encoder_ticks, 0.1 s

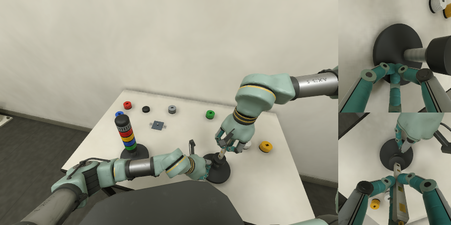R joints 115 60 -120 138 -115 90 -135, 337 -270 943, 0 -1 -100, 100 6 0, 7, tips 0 -7 147, 13 7 147, -11 6 147. L joints 47 4 -87 105 -164 71 0, 335 -219 774, 13 -64 -76, 15 -74 65, 0, tips 0 6 146, 5 -2 146, -5 -2 146. Torso joints 352. Base. Head -10 45. Camera 104 -16 1389, 69 -12 -71, -18 -98 0
3354,2728,682,3618,742,3075,511,7,0,-7,147,13,7,147,-11,6,147,2588,2091,1054,3239,177,2858,2051,0,0,6,146,5,-2,146,-5,-2,146,352,0,0,2048,1933,2561

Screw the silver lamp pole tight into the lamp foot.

3348,2734,689,3617,743,3075,551,0,0,2,141,-2,-1,139,2,-1,139,2585,2090,1052,3231,179,2856,2049,50,0,-25,122,-33,19,106,32,19,107,352,0,0,2048,1934,2561
